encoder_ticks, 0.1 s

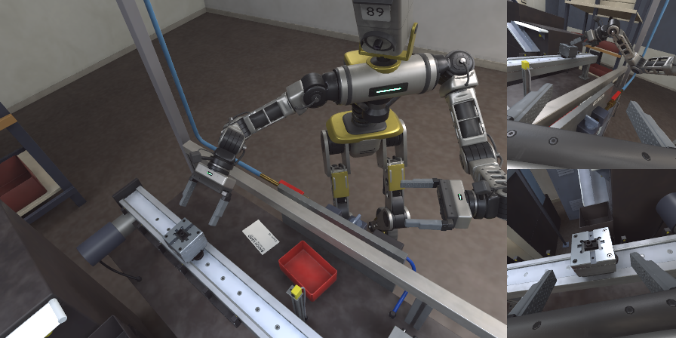R joints 1 67 29 108 -145 81 40, 442 -600 311, 63 -55 -55, -66 -75 -1, 110. L joints 52 3 -23 69 -76 85 -62, 492 -67 303, -25 -96 -9, -97 25 0, 110. Torso joints 362. Camera 962 -362 967, -70 -9 -71, 4 99 -16
2054,2816,2379,3282,400,2975,2507,110,2642,2077,1792,2834,1179,3017,1340,110,362

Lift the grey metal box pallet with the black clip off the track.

2073,2838,2333,3262,385,2983,2546,110,2643,2077,1792,2833,1179,3018,1339,110,362
